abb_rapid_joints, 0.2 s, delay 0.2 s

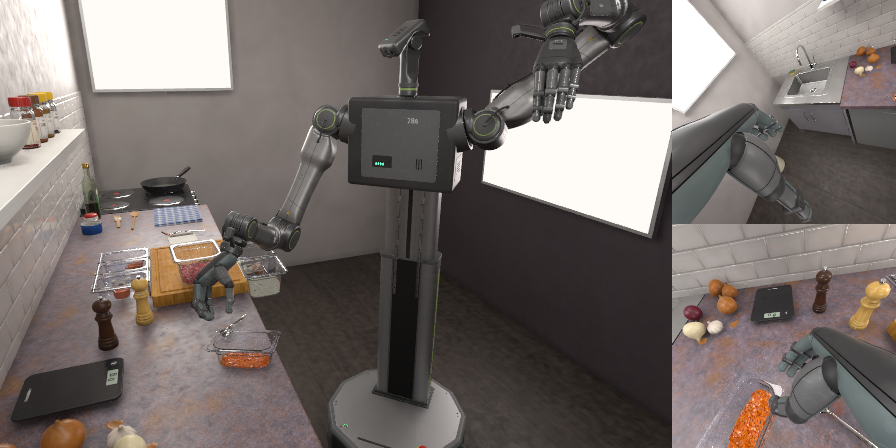R joints 20 16 100 7 -82 85, 711 -319 115, 40 49 -77, 47 -83 -29, 41, tips 18 26 148, 25 85 149, 5 85 149, -15 85 145, -33 88 130. L joints 23 135 124 119 -55 37, 442 407 637, 0 0 -100, -100 0 0, 114, tips 18 13 147, 25 -124 148, 5 -124 149, -15 -125 145, -33 -123 122. Torso joints 942. Camera 1582 399 722, -87 -37 -32, -39 92 0
T_ROB_R: MoveAbsJ [20.0,16.4,100.1,6.9,-82.4,85.2], vmax, fine, tool0;
T_ROB_R: g_MoveTo 40.8;
T_ROB_R: Set_thumb [18.1,26.1,147.9];
T_ROB_R: Set_index [25.3,84.7,148.8];
T_ROB_R: Set_middle [4.7,84.9,149.1];
T_ROB_R: Set_ring [-14.7,85.4,144.7];
T_ROB_R: Set_little [-33.1,88.2,130.1];
T_ROB_L: MoveAbsJ [23.1,135.3,123.9,119.0,-54.9,37.2], vmax, fine, tool0;
T_ROB_L: g_MoveTo 114.2;
T_ROB_L: Set_thumb [17.9,12.6,147.0];
T_ROB_L: Set_index [25.1,-124.1,148.4];
T_ROB_L: Set_middle [4.8,-124.5,149.1];
T_ROB_L: Set_ring [-14.9,-125.1,144.7];
T_ROB_L: Set_little [-33.4,-122.9,122.4];
Set_torso [942.1];

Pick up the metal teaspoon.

T_ROB_R: g_MoveTo 61.1;
T_ROB_R: Set_thumb [17.5,-0.5,149.1];
T_ROB_R: Set_index [20.2,113.7,149.8];
T_ROB_R: Set_middle [6.2,54.9,113.0];
T_ROB_R: Set_ring [-13.2,53.9,116.5];
T_ROB_R: Set_little [-28.0,63.6,118.1];
